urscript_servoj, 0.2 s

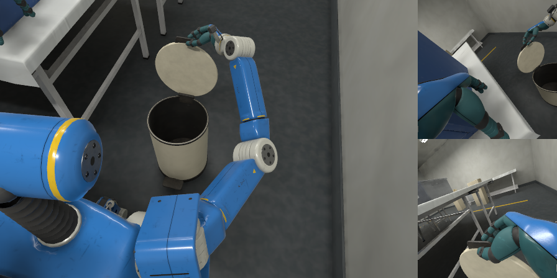R joints 64 36 -23 70 -99 56 -131, 746 -52 613, -2 88 -47, 100 1 -3, 16, tips 15 32 124, 21 62 125, 4 63 125. L joints -8 128 51 96 117 -86 33, 441 299 805, 0 0 -100, -100 0 0, 96, tips 15 12 123, 21 -106 124, 4 -106 125. Torso joints 42. Base. Camera -25 -290 1220, 54 11 -84, 24 -97 3
servoj([1.1140, 0.6299, -0.4051, 1.2268, -1.7284, 0.9822, -2.2807]) # right
rq_move(214) # right
set_thumb([0.015, 0.032, 0.124]) # right
set_index([0.021, 0.062, 0.125]) # right
set_middle([0.004, 0.063, 0.125]) # right
servoj([-0.1335, 2.2383, 0.8935, 1.6769, 2.0488, -1.5093, 0.5680]) # left
rq_move(0) # left
set_thumb([0.015, 0.012, 0.123]) # left
set_index([0.021, -0.106, 0.124]) # left
set_middle([0.004, -0.106, 0.125]) # left
set_torso([0.042])
set_base([0.000, 0.000, 0.0000])

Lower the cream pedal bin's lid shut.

rq_move(232) # right
set_thumb([0.015, 0.035, 0.124]) # right
set_index([0.021, 0.058, 0.125]) # right
set_middle([0.004, 0.058, 0.125]) # right
set_base([0.000, 0.000, 0.0003])
